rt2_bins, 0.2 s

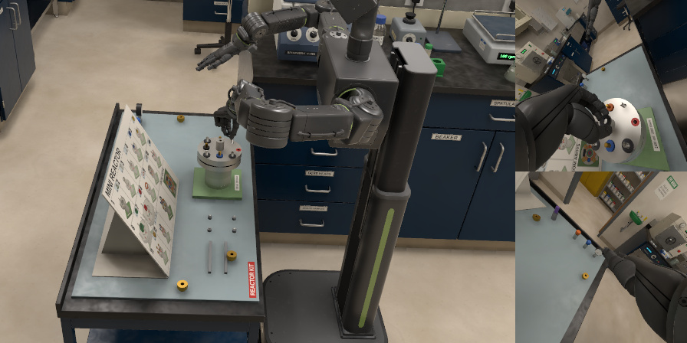R 407 -371 209, 0 -1 -100, 100 1 0, 23, tips 46 87 62, 23 120 82, 4 126 89, -15 122 82, -33 103 72. L 388 10 207, 0 1 -100, -48 88 0, 14, tips 12 -26 104, 20 -52 105, 6 -51 105, -9 -36 47, -18 -35 43. Base. Camera 452 1534 1146, -8 -82 -57, -100 4 8

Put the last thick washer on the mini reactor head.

0 128 128 128 128 128 128 182 128 128 128 128 128 128 128 128 128 128 128 128 128 128 128 124 111 114 127 128 113 255 128 128 128 128 128 128 128 128 128 128 128 128 128 128 128 128 128 128
